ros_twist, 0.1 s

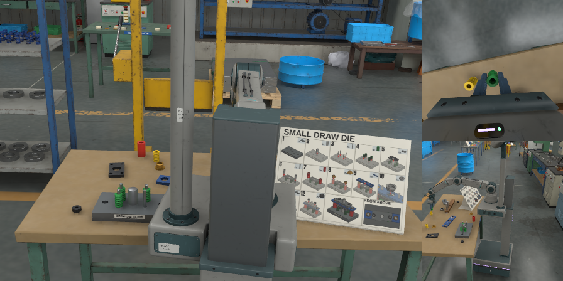R 787 89 66, 17 1 -99, 4 -100 0, 24. Base. Camera -1068 -55 809, 92 13 -37, 15 -99 3

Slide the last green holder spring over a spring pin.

twist: {linear: {x: -0.083, y: 0.037, z: 0.055}, angular: {x: 0.00, y: 0.01, z: 0.09}}
gripper: {position: 0.001}
cmd_vel: {linear: {x: 0.000, y: 0.000}, angular: {z: 0.00}}
